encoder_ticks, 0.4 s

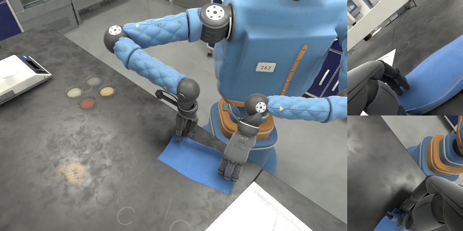R joints 79 85 -84 137 82 -82 -98, 348 -379 25, 47 -27 -84, -72 42 -54, 0, tips 16 40 124, 24 51 125, 6 50 125, -13 48 121. L joints 77 -13 -87 82 29 -76 67, 473 -228 24, 7 -4 -100, -86 50 -8, 44, tips 17 -16 124, 26 -77 125, 6 -77 125, -15 -78 121. Torso joints 262. Camera 870 -415 738, -66 2 -75, 4 100 -1
2943,3016,1094,3605,2979,1117,935,0,16,40,124,24,51,125,6,50,125,-13,48,121,2919,1896,1061,2979,2372,1179,2806,44,17,-16,124,26,-77,125,6,-77,125,-15,-78,121,262

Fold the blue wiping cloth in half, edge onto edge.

2944,3016,1094,3605,2980,1118,935,0,23,79,103,22,30,114,6,36,118,-13,48,121,2925,1872,1079,2911,2446,1176,2754,44,17,-16,124,27,-77,125,6,-77,125,-16,-78,121,262
